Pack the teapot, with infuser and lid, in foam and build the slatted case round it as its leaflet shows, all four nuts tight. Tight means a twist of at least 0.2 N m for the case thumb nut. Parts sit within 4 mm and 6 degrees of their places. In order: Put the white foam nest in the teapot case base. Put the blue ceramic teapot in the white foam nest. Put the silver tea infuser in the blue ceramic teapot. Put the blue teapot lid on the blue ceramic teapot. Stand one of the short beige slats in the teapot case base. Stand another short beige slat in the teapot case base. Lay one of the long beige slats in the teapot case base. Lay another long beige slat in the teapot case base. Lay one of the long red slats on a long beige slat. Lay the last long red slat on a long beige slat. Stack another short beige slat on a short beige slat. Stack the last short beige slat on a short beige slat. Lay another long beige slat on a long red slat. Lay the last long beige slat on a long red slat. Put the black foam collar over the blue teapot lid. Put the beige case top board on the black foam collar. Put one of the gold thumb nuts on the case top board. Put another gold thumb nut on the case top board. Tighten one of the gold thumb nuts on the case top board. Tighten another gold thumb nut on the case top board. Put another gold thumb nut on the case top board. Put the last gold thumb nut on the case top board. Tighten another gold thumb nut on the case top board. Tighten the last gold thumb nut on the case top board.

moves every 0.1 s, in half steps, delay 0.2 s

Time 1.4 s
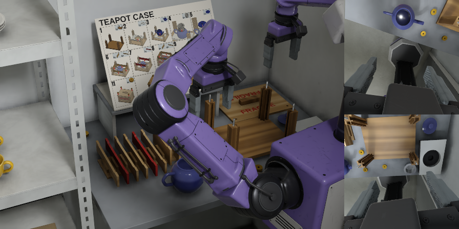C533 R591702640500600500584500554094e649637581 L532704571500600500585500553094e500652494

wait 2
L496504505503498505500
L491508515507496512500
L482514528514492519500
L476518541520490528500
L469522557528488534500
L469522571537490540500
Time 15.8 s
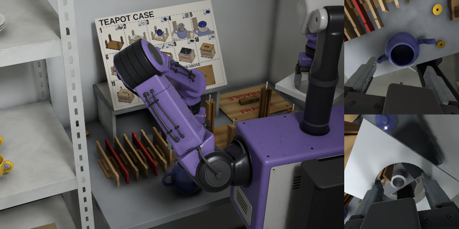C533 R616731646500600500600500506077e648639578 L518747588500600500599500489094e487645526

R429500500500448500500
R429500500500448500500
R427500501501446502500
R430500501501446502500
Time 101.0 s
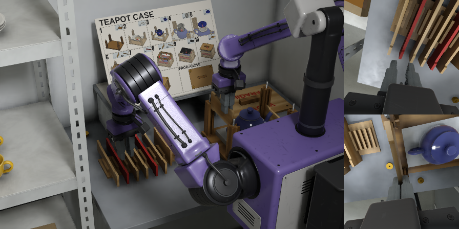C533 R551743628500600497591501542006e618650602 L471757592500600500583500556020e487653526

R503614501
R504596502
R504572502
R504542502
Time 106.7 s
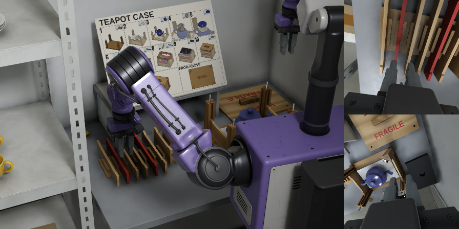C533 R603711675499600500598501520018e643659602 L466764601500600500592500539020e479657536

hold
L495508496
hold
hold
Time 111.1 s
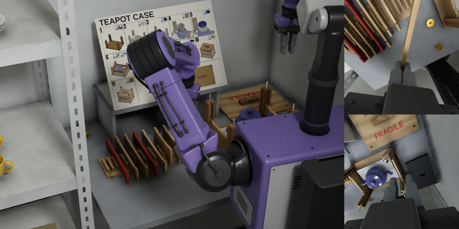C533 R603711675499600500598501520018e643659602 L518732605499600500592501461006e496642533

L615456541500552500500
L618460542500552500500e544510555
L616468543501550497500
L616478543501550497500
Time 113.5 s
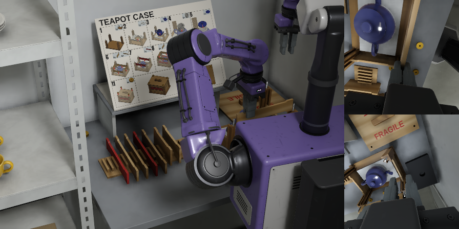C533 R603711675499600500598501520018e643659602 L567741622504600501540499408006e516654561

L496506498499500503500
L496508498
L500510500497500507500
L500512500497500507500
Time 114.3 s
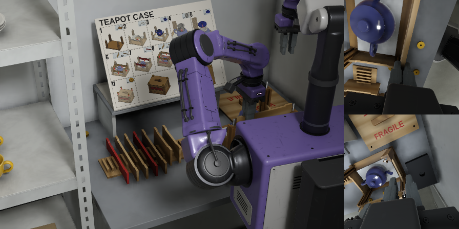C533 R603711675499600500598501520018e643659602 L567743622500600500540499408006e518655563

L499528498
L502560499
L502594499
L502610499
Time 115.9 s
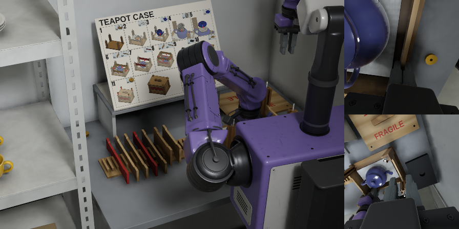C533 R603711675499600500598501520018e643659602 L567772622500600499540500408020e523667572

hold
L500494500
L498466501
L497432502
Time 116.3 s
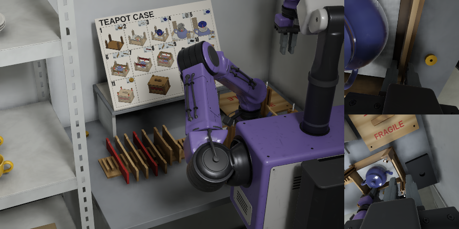C533 R603711675499600500598501520018e643659602 L567772622500600499540500408018e523667572

L491394501500498500500
L485370498500494500505
L478356495500490500500e467436447
L469352491500484500497
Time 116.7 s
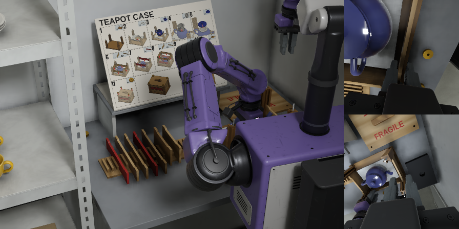C533 R603711675499600500598501520018e643659602 L566760622500600500541500409023e520660567

L448364485498476501500
L429384481498464501500
L411420478498456501500
L402458476498450501500
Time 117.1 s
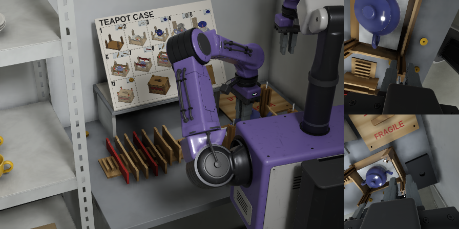C533 R603711675499600500598501520018e643659602 L559738620500600500551500414020e514650558

L396494478500448500500
L394520477500446500500e452488461
L389534477500446500500
L388542476498446501500
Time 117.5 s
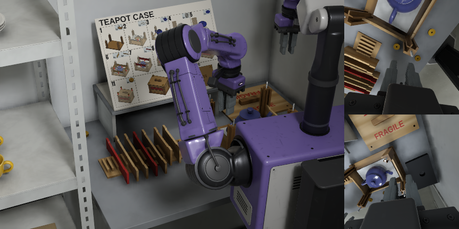C533 R603711675499600500598501520018e643659602 L544734617500600500572500431020e508645549

L388544476498446501500
L390546475500446500500
L391546476500446500500
L389548477500446500500
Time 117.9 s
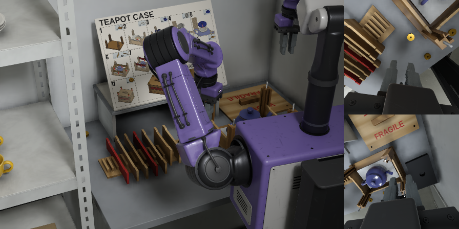C533 R603711675499600500598501520018e643659602 L529740614500600500587500451020e502645546

L388548476500446500500
L389548473500446500500e467510485
L392550471500448500500e468512487
L395550471499448503500e470514490
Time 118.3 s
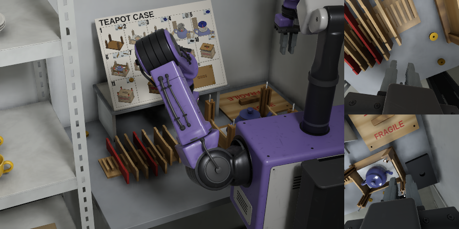C533 R603711675499600500598501520018e643659602 L510748610501600500598499482020e496646542

L396550473499446503500e474514495
L394550477499446503500
L392556478501446502500
L393562480500448500500
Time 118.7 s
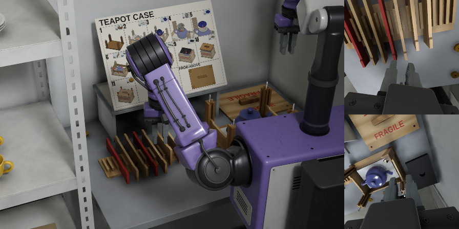C533 R603711675499600500598501520018e643659602 L493756606500600500599500511020e491648541

L408568482500456500500
L429568485500466500500
L458552489501480502500
L480530494
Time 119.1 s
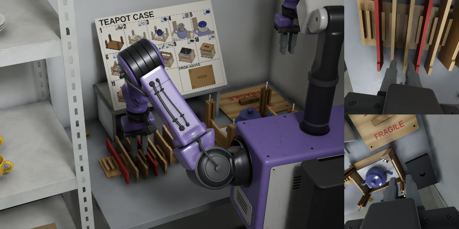C533 R603711675499600500598501520018e643659602 L478766603501600500594500535020e487653543

L493510497501496502500
hold
hold
hold
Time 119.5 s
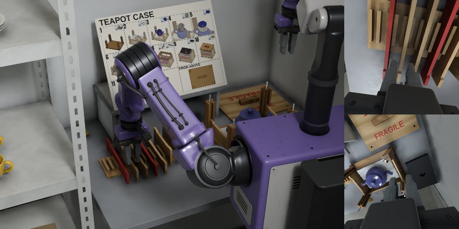C533 R603711675499600500598501520018e643659602 L476770602500600500592500539020e486655544

L499512503
L499524503
L499534503
L500534500
L500528500
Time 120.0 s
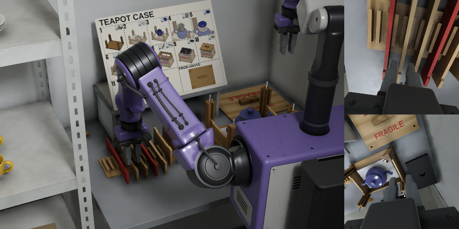C533 R603711675499600500598501520018e643659602 L475772603500600500592500539020e486656546

L500518500
L500510500
hold
hold
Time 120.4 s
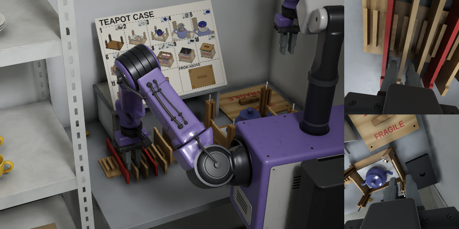C533 R603711675499600500598501520018e643659602 L475776603500600500592500539020e485658548

L502500499500500500480
hold
hold
hold
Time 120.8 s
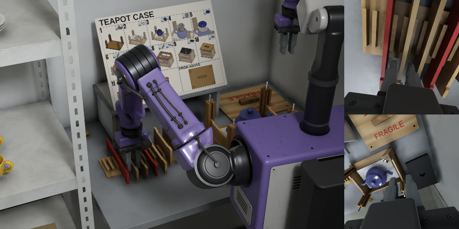C533 R603711675499600500598501520018e643659602 L475776603500600500592500539006e485658548

L500500500
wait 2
L500466500500502500500
L503430501500504500500
L521392503500512500500e515448448
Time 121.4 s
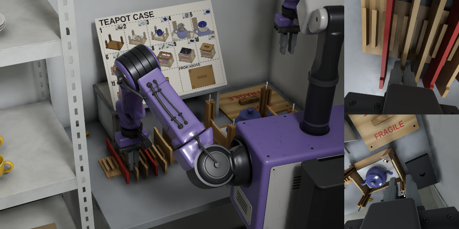C533 R603711675499600500598501520018e643659602 L476776603500600500592500539006e485658548

L548378505500520500500e523442443
L581382506500532500500e531444448
L606394504498542501500
L622410506497550499500
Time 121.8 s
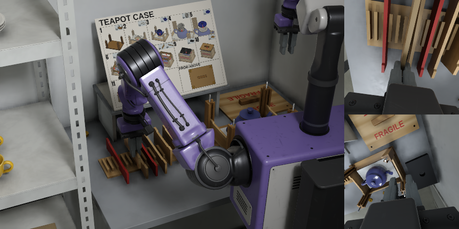C533 R603711675499600500598501520018e643659602 L481759603500600501595500531006e489650539

L629422507497554499500
L632428507499556498500
L634430506500556500500
L630430511500556500500e529482494
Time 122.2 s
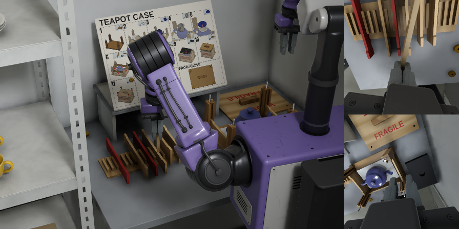C533 R603711675499600500598501520018e643659602 L500746605500600500600500505006e495643535

L625432519500556500500
L612440536499554498500
L600452558499554498500
L584464582499554498500
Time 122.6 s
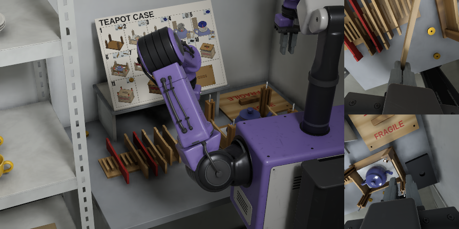C533 R603711675499600500598501520018e643659602 L519735607499600500597501475006e500641535

L574474600499554498500
L564480611502554499500
L560484616502554499500
L558486619502556499500
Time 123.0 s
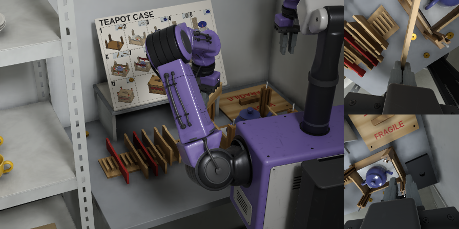C533 R603711675499600500598501520018e643659602 L531730621499600499586500449006e505645547

L559488621502556499500
L563490623502554499500
L565492622502554499500
L561510617503552501500
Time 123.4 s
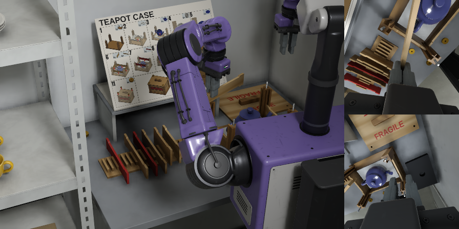C533 R603711675499600500598501520018e643659602 L541728639500600499567499426006e513656562

L554530610503550501500
L541556581503538501500
L525568551502524499500
L510558524
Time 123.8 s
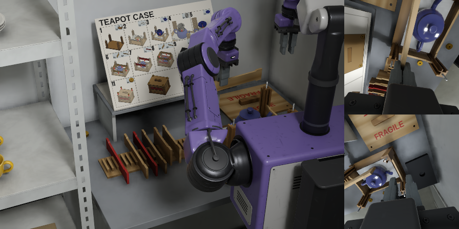C533 R603711675499600500598501520018e643659602 L549731656500600499545499411006e526674576

hold
L499514503503502501500
hold
hold
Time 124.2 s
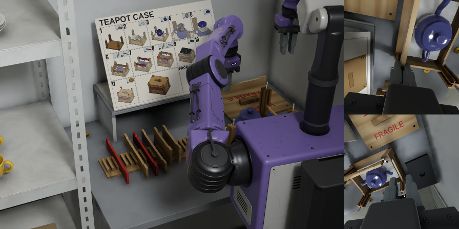C533 R603711675499600500598501520018e643659602 L551738659500600499540499409006e529681578

hold
L501498502502498496500
L500500500505498492500
L500504500504498491500
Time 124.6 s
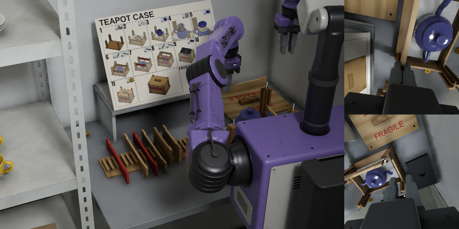C533 R603711675499600500598501520018e643659602 L551738659500600500540500408006e529680578

L500508500503500493500
L500512500501500494500
L498512501
L496510498
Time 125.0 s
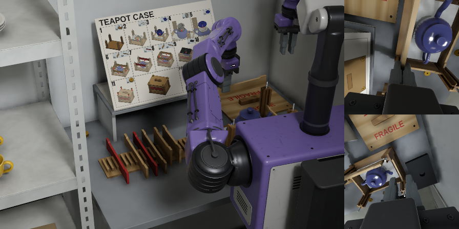C533 R603711675499600500598501520018e643659602 L551739659504600502541500409006e526678577

L493506497
L495506496501500502500
L497506499499500503500
L500510500497500507500
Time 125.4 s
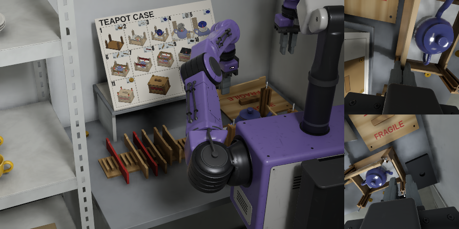C533 R603711675499600500598501520018e643659602 L550740659504600502541500409006e525678577

L503512501497500507500
L501510502497500507500
hold
hold
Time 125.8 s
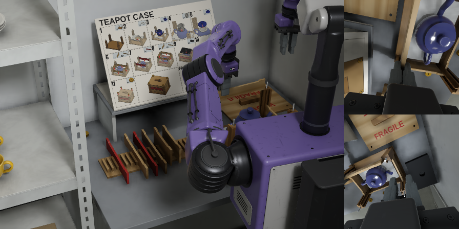C533 R603711675499600500598501520018e643659602 L550742659501600501541500409006e527680578

hold
hold
L500530500
L500562500
L503596501
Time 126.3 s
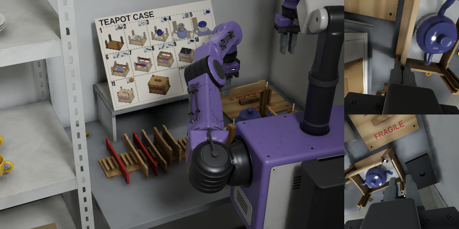C533 R603711675499600500598501520018e643659602 L550743659500600500541500409006e528681578

L504610502
L504614502
L503610501
L502590499
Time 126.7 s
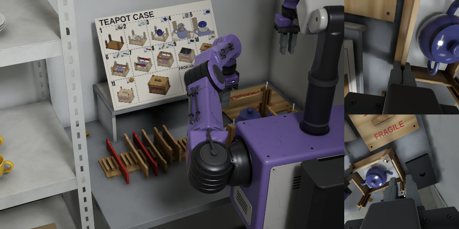C533 R603711675499600500598501520018e643659602 L551758659500600500541500409006e528687580

L502568499e500540507
L502538499
L502518499
hold
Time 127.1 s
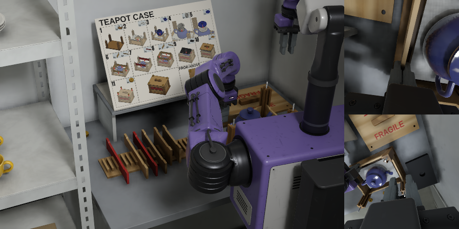C533 R603711675499600500598501520018e643659602 L551770659500600500541500409006e528694581

hold
hold
L500506500
L500508500
hold
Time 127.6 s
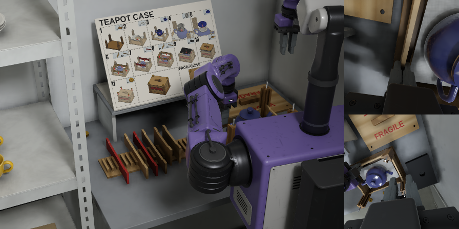C533 R603711675499600500598501520018e643659602 L551771659500600500541500409006e528694581

L500504500
hold
hold
L500502500500500500514
L500502500500500500512
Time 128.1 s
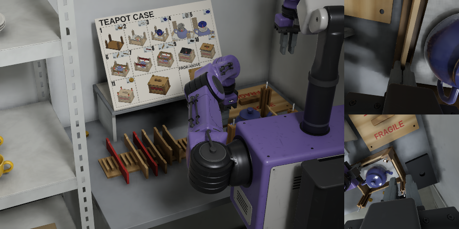C533 R603711675499600500598501520018e643659602 L551772659500600500541500409006e528695581

hold
hold
L500482500
L497450499
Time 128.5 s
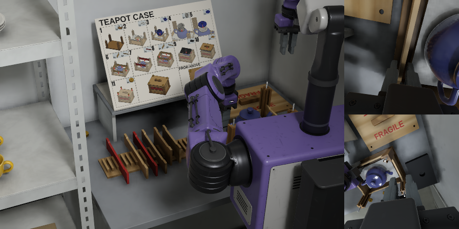C533 R603711675499600500598501520018e643659602 L551772659500600500541500409018e528695581

L494412499500498500500
L491380496500496500500
L486360492500490500505
L479352485500486500500
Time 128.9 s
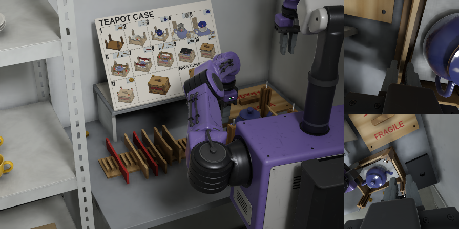C533 R603711675499600500598501520018e643659602 L550765659500600500541500409018e527688580

L468358475500478500497
L455372462499468498500
L444402448497460499500
L437438440497452499500e436420446
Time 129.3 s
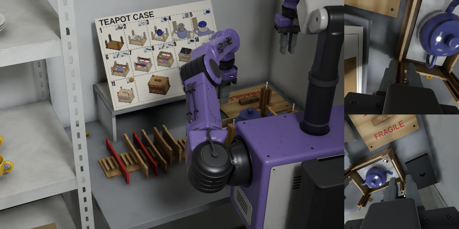C533 R603711675499600500598501520018e643659602 L547743657500600501548501413020e523674575

L432476436497450499500e437432448
L432504436497448499500e440444450
L430522437498448501500e449452452
L430534437498446501500
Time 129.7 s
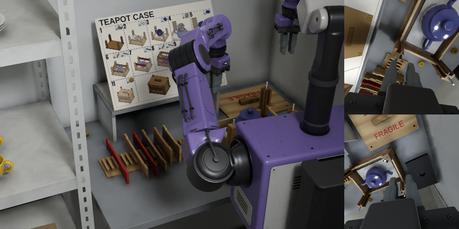C533 R603711675499600500598501520018e643659602 L538733648500600501568501427020e513662567

L431540439500446500500
L431546439500446500500
L431548442499448498500
L430550440499448498500
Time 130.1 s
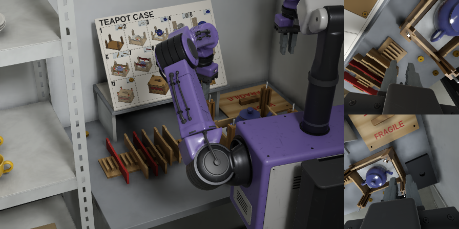C533 R603711675499600500598501520018e643659602 L527738639500600501586501449020e506656560

L428550441497448499500
L430550440498448501500
L431550439498448501500
L431548439500448500500
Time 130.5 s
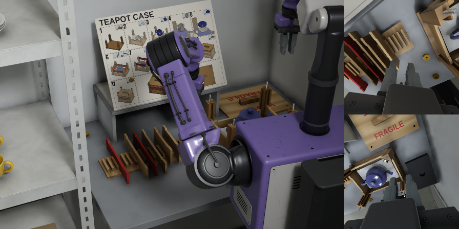C533 R603711675499600500598501520018e643659602 L516746630500600500597500475020e502653555

L431548439500448500500
L430548440500446500500e477494474
L428554441500446500500
L427562444500448500500
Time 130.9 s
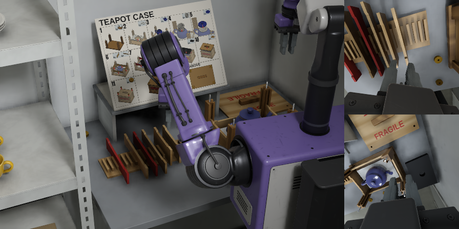C533 R603711675499600500598501520018e643659602 L505753621500600500600500503020e499651551

L433570450500452500500
L445574457498462501500
L461564468498472501500
L478542480
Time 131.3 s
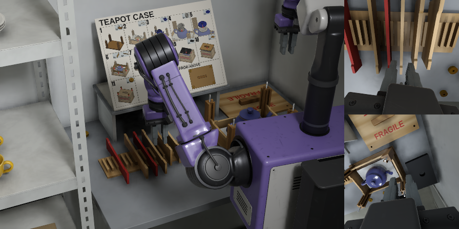C533 R603711675499600500598501520018e643659602 L495761613500600500596500527020e496652549

hold
hold
hold
hold
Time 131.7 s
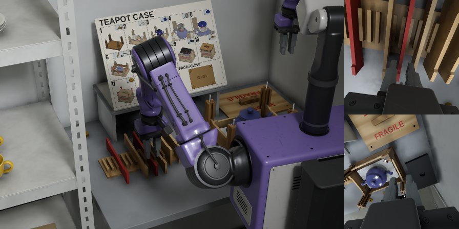C533 R603711675499600500598501520018e643659602 L490770609500600499592500539020e495654552

hold
L499512498
L498526497502500499500
L498534497
L499534498
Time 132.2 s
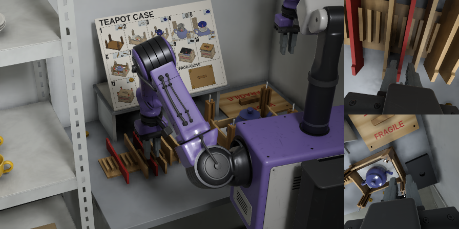C533 R603711675499600500598501520018e643659602 L490770609500600499592500539020e495655552

L500526500
L500518500
hold
hold
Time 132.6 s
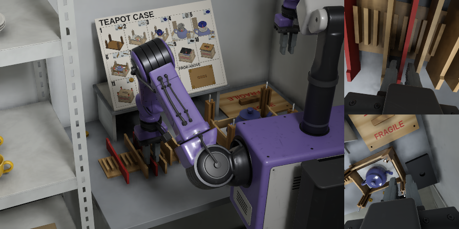C533 R603711675499600500598501520018e643659602 L490775609500600500592500539020e494657554

hold
L500500500500500500480
hold
L502500499
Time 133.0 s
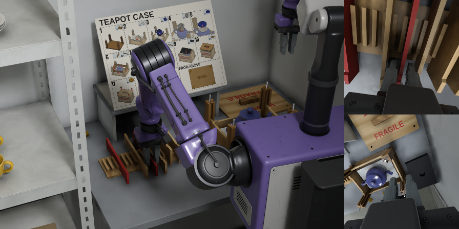C533 R603711675499600500598501520018e643659602 L490776609500600500592500539019e494657554

hold
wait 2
L501468497
L503436493
L514404477
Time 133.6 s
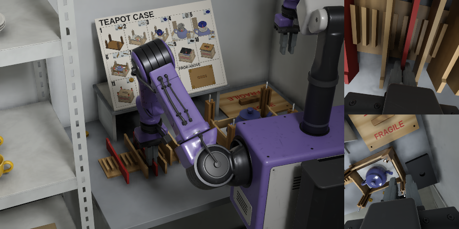C533 R603711675499600500598501520018e643659602 L490776609500600500592500539006e494657554

L529390456500502500500e516428419
L545384439500508500500e521424405
L553386434498518501500e520428396
L561396443498530501500
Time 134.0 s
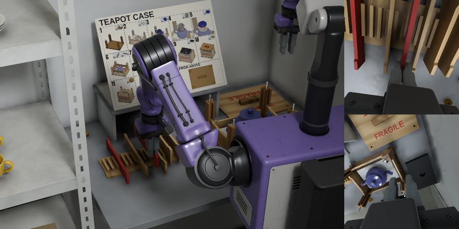C533 R603711675499600500598501520018e643659602 L493763605500600501592500539006e497647543

L564406462497540499500
L567416498497546499500
L567422531497550499500
L566426560497552499500
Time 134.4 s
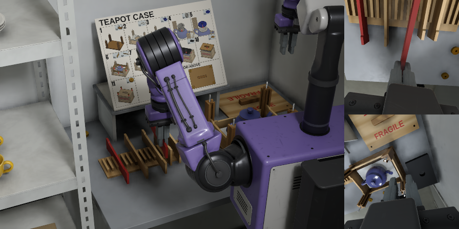C533 R603711675499600500598501520018e643659602 L502746597500600501597500524006e499639530

L564426576500552500500
L562426584500552500500
L560428585502552499500
L563432586502552499500
